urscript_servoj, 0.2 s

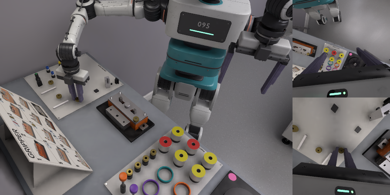R joints 60 79 -69 96 83 -82 16, 411 -475 874, 0 0 -100, -1 100 0, 24. L joints 135 37 -107 99 -54 96 -121, 407 167 1174, 0 0 -100, 0 100 0, 128. Torso joints 385. Base. Camera 1012 -13 1613, -69 -15 -71, -29 95 8
servoj([1.0389, 1.3755, -1.1985, 1.6772, 1.4573, -1.4325, 0.2763]) # right
rq_move(208) # right
servoj([2.3482, 0.6450, -1.8612, 1.7236, -0.9418, 1.6829, -2.1190]) # left
rq_move(0) # left
set_torso([0.385])
set_base([0.000, 0.000, 0.0000])

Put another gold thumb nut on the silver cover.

servoj([1.0680, 1.3863, -1.1734, 1.6948, 1.4716, -1.4853, 0.2805]) # right
rq_move(255) # right
servoj([2.3488, 0.6465, -1.8611, 1.7253, -0.9418, 1.6828, -2.1188]) # left
